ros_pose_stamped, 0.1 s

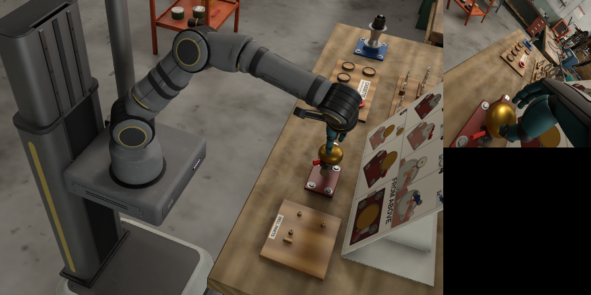R 517 127 123, 0 -2 -100, 14 99 -2, 40, tips 12 13 104, 18 65 105, 3 66 105. Base. Camera 561 -701 855, -26 67 -70, 92 40 4
pose: {position: {x: 0.5169, y: 0.1274, z: 0.1231}, orientation: {x: 0.069, y: 0.998, z: -0.010, w: 0.002}}
gripper: {position: 0.0404}
thumb: {thumb_x: 0.0124, thumb_y: 0.0127, thumb_z: 0.1041}
index: {index_x: 0.0180, index_y: 0.0655, index_z: 0.1054}
middle: {middle_x: 0.0032, middle_y: 0.0659, middle_z: 0.1049}
base: {forward: 0.0000, left: 0.0000, turn_left: 0.000}

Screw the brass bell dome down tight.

pose: {position: {x: 0.5168, y: 0.1264, z: 0.1075}, orientation: {x: -0.027, y: 1.000, z: -0.001, w: -0.001}}
gripper: {position: 0.0405}
thumb: {thumb_x: 0.0124, thumb_y: 0.0131, thumb_z: 0.1040}
index: {index_x: 0.0181, index_y: 0.0655, index_z: 0.1054}
middle: {middle_x: 0.0033, middle_y: 0.0661, middle_z: 0.1049}
base: {forward: 0.0002, left: -0.0001, turn_left: 0.000}
